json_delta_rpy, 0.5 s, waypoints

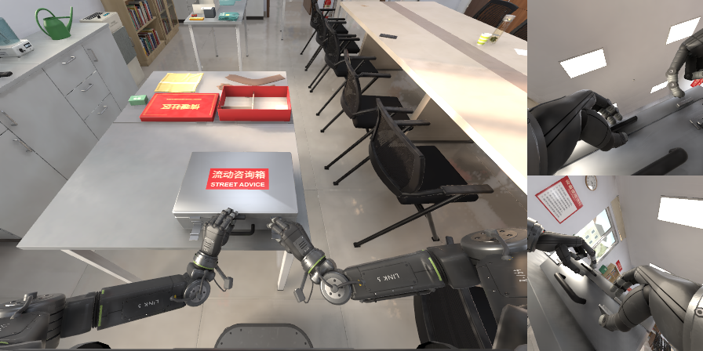R 387 -33 864, 61 50 -62, 48 39 79, 39, tips 13 13 105, 20 64 105, 5 64 105, -8 34 55, -18 33 50. L 422 88 881, 86 -45 -23, -25 1 -97, 20, tips 12 -23 105, 20 -55 105, 5 -57 105, -8 -34 55, -18 -33 50. Base. Head 0 50. Camera 128 0 1422, 64 0 -77, 0 -100 0

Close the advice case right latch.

{"right": {"position": {"x": 16.1, "y": 0.6, "z": 25.8}, "grip": 0.45, "thumb": {"thumb_x": 0.0, "thumb_y": 3.0, "thumb_z": 0.0}, "middle": {"middle_x": 0.0, "middle_y": 0.2, "middle_z": 0.0}, "ring": {"ring_x": 0.0, "ring_y": -0.2, "ring_z": 0.1}, "little": {"little_x": 0.4, "little_y": 0.0, "little_z": -0.4}}, "left": {"position": {"x": 0.8, "y": 0.0, "z": -1.7}, "rotation": {"roll": 0.0, "pitch": 0.3, "yaw": 0.0}, "grip": 0.21, "thumb": {"thumb_x": 0.3, "thumb_y": -0.7, "thumb_z": 0.2}, "index": {"index_x": -0.1, "index_y": 0.5, "index_z": -0.1}, "middle": {"middle_x": 0.0, "middle_y": 8.1, "middle_z": -2.0}, "ring": {"ring_x": -0.8, "ring_y": 0.8, "ring_z": -0.5}, "little": {"little_x": 0.2, "little_y": 0.0, "little_z": -0.6}}}
